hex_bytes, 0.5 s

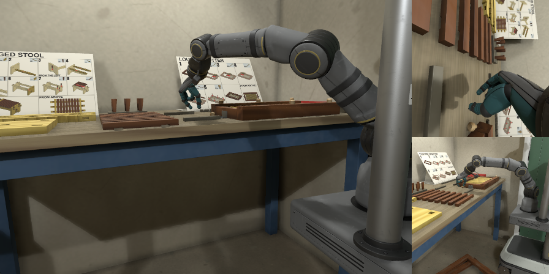R -41 49 934, 30 87 39, -83 4 55, 13, tips 13 21 104, 13 57 105, 5 37 62. Base. Camera 893, 0 17 99, 100 2 0

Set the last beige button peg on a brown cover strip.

6B776D878742655520D20800800800800800800800800800800800800
